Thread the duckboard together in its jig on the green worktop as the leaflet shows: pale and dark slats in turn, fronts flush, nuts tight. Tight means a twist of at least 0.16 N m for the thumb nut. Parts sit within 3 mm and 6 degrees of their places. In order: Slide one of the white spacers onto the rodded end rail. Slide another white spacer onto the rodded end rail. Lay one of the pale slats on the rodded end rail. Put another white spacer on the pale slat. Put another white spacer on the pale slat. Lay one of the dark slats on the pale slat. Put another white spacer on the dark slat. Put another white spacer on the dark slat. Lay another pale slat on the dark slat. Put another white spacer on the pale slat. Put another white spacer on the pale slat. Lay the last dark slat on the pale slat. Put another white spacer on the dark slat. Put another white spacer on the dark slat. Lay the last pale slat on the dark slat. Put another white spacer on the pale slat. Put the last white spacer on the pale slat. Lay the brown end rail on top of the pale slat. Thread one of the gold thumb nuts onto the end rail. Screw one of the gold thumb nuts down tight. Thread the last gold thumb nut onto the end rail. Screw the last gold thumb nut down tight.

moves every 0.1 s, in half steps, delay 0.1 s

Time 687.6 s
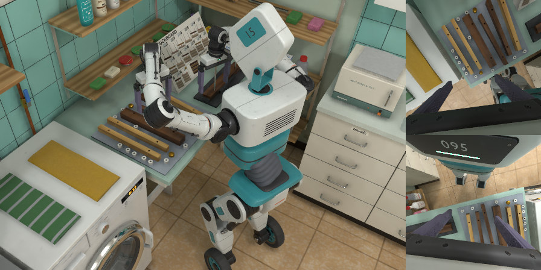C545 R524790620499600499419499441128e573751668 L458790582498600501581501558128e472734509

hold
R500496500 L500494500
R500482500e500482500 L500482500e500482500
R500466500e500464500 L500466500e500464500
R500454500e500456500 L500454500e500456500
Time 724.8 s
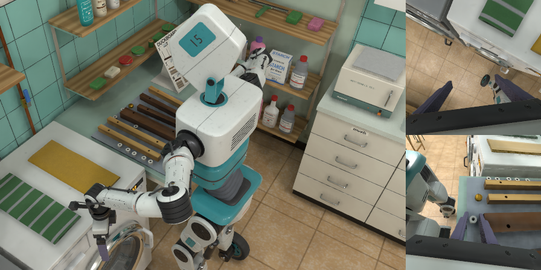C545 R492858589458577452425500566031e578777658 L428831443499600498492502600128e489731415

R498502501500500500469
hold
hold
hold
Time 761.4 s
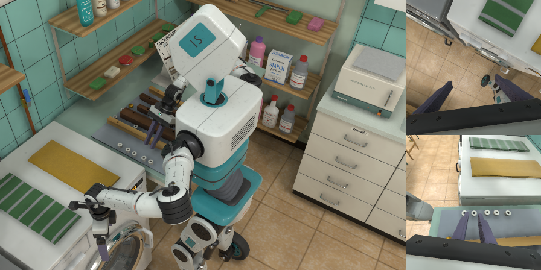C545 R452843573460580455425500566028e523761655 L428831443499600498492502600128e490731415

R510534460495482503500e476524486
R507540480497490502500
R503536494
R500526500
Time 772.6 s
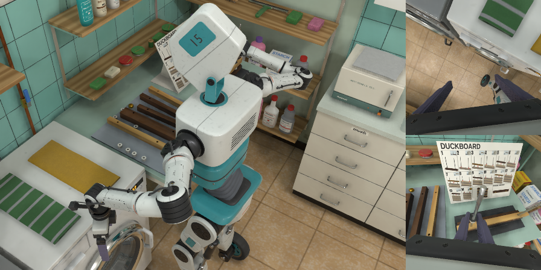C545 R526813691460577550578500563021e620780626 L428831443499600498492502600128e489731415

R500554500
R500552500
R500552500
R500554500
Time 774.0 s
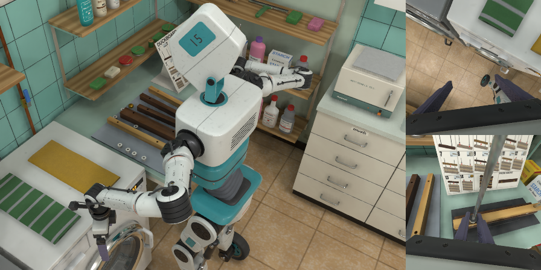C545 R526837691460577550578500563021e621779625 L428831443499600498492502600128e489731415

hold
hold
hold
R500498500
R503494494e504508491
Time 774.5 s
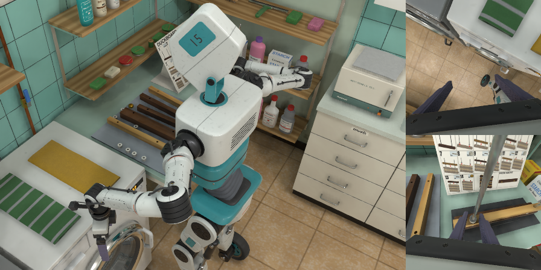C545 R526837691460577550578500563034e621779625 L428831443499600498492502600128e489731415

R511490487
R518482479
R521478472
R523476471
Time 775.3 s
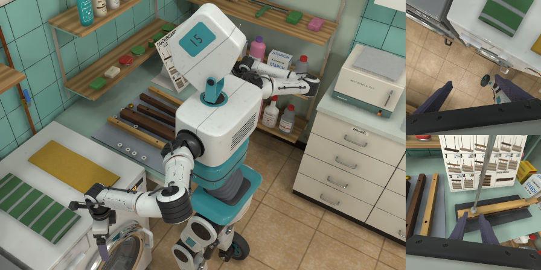C545 R533830682460577550578500563034e627780613 L428831443499600498492502600128e489731415

hold
hold
R500500500
hold
R489502497500492500500
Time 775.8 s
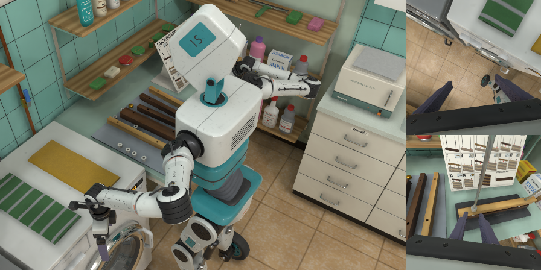C545 R534829682460577550578500563034e627781612 L428831443499600498492502600128e489731415

R475504496500484500500
R465504490500476500500
R456504479500468500500
R452506467500464500500
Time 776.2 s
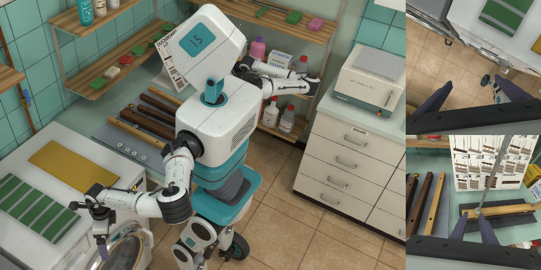C545 R530830681456577547573500569034e627779614 L428831443499600498492502600128e489731415

R453508457500464500500e492492518
R457510444500464500500
R459508434500464500500
R456510428500464500500e492492518
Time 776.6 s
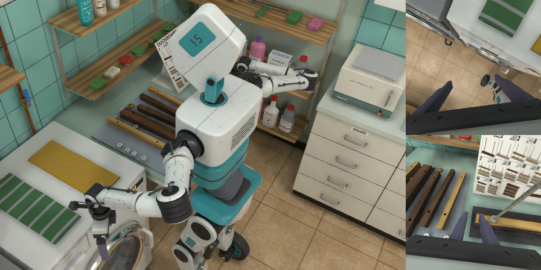C545 R519831671444577532549499587034e625776619 L428831443499600498492502600128e489731415

R447508433498466501500
R433508446498466501500
R421512457500464500500
R416512460500466500500
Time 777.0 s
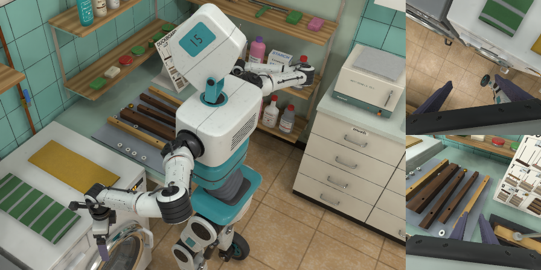C545 R507833656438577516524500597034e621773627 L428831443499600498492502600128e489731415

R416510455500468500500e421458589
R416510451500468500500
R418512447498468501500
R422510442498468501500
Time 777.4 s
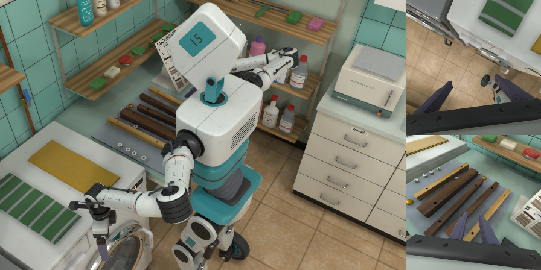C545 R491836648436577502502499600034e604765647 L428831443499600498492502600128e489730415

R428508440500468500496
R432508435501470502500
R434506431499470503500
R440508426500470500506
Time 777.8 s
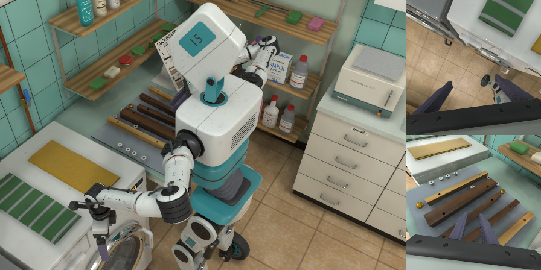C545 R472838633438577484475500597034e582760658 L428831443499600498492502600128e489730415

R446510423500470500500
R447510417500472500500
R451508415500472500500
R456508412499472503500
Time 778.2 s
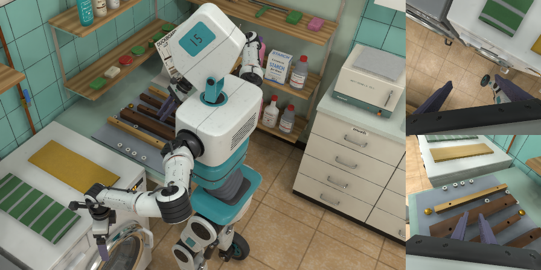C545 R460840616444577470453500589030e561759663 L428831443499600498492502600128e489730415

R462508411499472503500e413502491
R467508411500474500500
R470508409500474500500
R475506409500474500500
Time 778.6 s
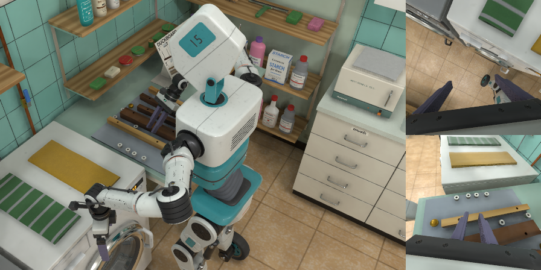C545 R451842597451577459436500577030e541760661 L428831443499600498492502600128e489731415

R479506409500474500500
R485508410498474501500e429510471
R487514415498478501500
R491526439501484502500
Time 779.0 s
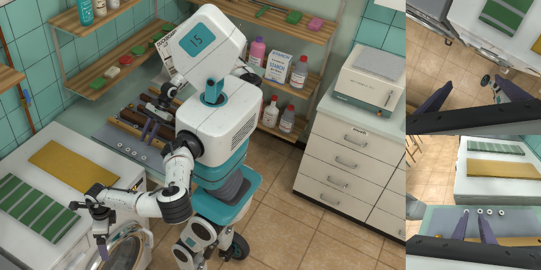C545 R447844579459577451423500564030e524763656 L428831443499600498492502600128e489731415

R496536463500490500500
R498534485
R500524496
R502512499
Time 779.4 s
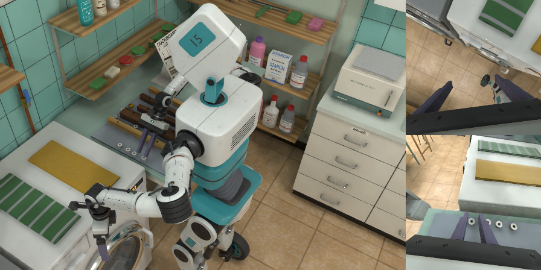C545 R445850567465577446417501555030e516768651 L428831443499600498492502600128e489731415

R500504500
hold
hold
R503506501501498502500
R504510503
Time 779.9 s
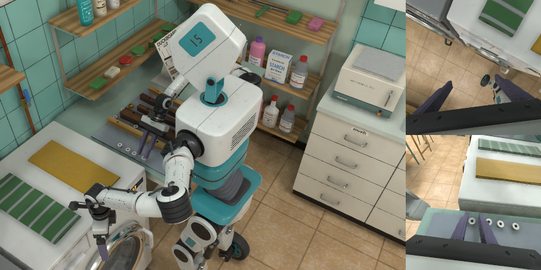C545 R445852567465577446417500555030e516769651 L428831443499600498492502600128e489731415

R504514503
R502516503
R501518502
R500516500
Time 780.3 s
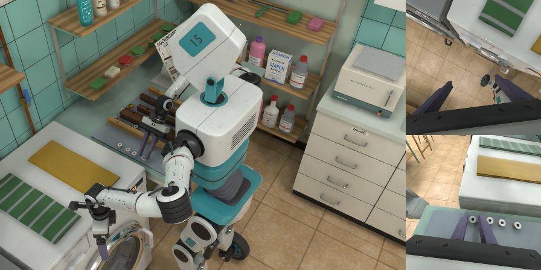C545 R446855568464577446416499555030e516770651 L428831443499600498492502600128e489731415

R499512498
R500510500
hold
hold
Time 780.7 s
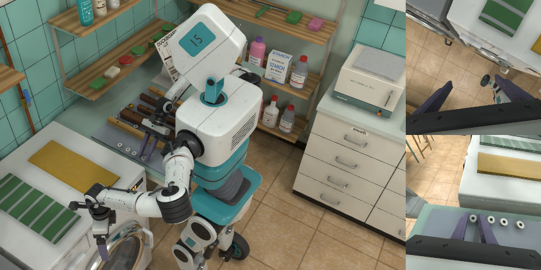C545 R446858567464577446416499555030e516772650 L428831443499600498492502600128e489731415

R498500501500500500470
hold
hold
hold
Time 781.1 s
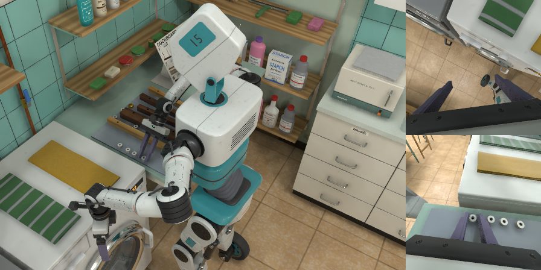C545 R446858568465577446416499555030e516772650 L428831443499600498492502600128e489731415

hold
hold
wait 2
R500482500
R501460502
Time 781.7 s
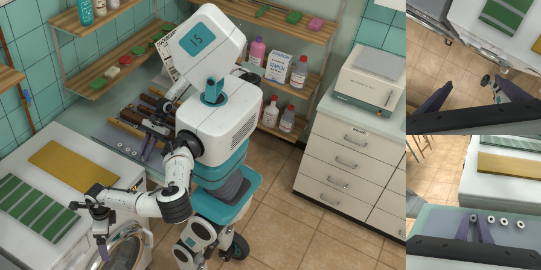C545 R446858568465577446416500555021e516772650 L428831443499600498492502600128e489731415

R501440511500504500500
R504430523500508500500
R505436545500514500500e539452524
R508446564499518498500
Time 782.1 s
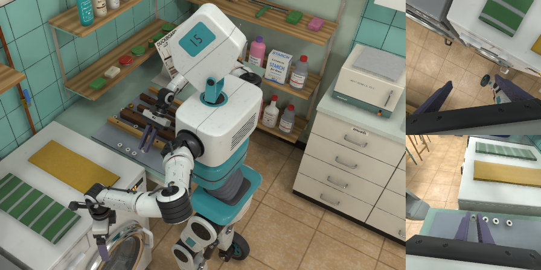C545 R446845571462576448419499559021e520765653 L428831443499600498492502600128e489731415

R511452574499522498500
R511454578500524500500
R515458576500524500500
R518458577500524500500
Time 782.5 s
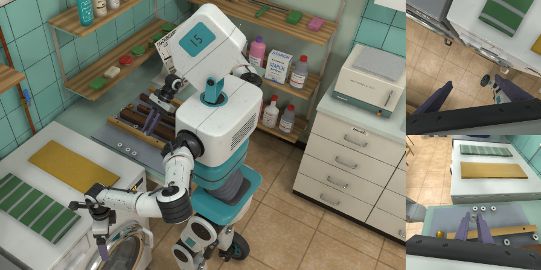C545 R448835586455576454429499570021e534757659 L428831443499600498492502600128e489731415

R519456576500524500500e576476513
R524456576500524500500
R526456572499526498500
R530454570499526498500
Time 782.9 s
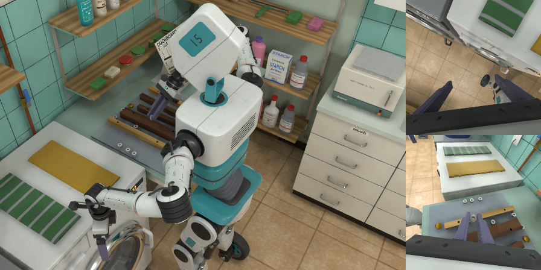C545 R453824605446576465445499584021e551753662 L427831443499600498492502600128e489731415

R533454571502526499500
R535454572502526499500
R541454569500526500500
R543452565500526500500
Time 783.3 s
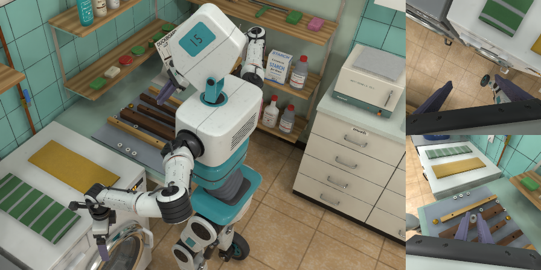C545 R461814620440576476463500593021e569752661 L428831443499600498492502600128e489731415

R546450562500526500500
R549452560501526497500
R550452557501526497500
R552450556500526500500
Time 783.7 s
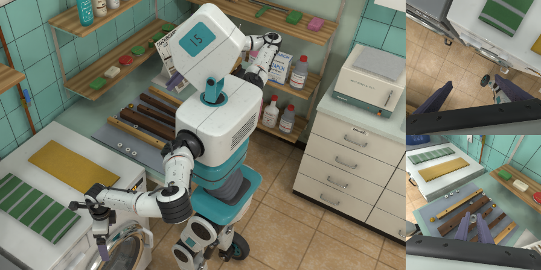C545 R471803634437576489482500598021e586755657 L428831443499600498492502600128e489731415

R555448554500526500500
R559448552500526500500
R559448549501528497500
R562448546501528497500e529528477
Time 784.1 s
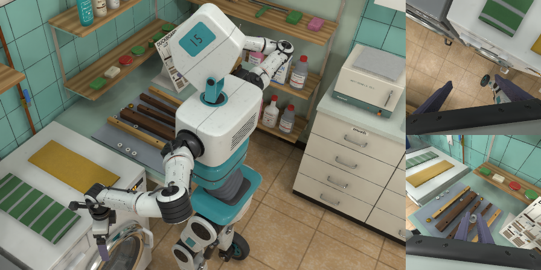C545 R484791645435576502503500600021e599761650 L428831443499600498492502600128e489731415

R563448540500528500500
R566450537500528500500
R569450537501528497500
R569450537501528497500
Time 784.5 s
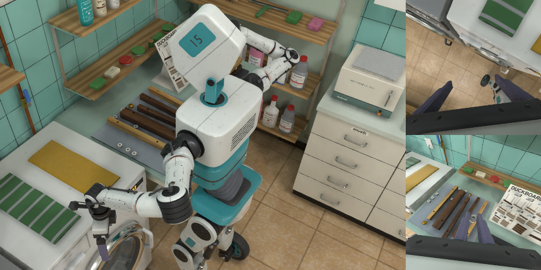C545 R498780654437576516524500597021e606768645 L428831443499600498492502600128e489731415

R564452538499528498500e504514495
R559458540500528500500
R547470556502526499500
R537484571501524497500
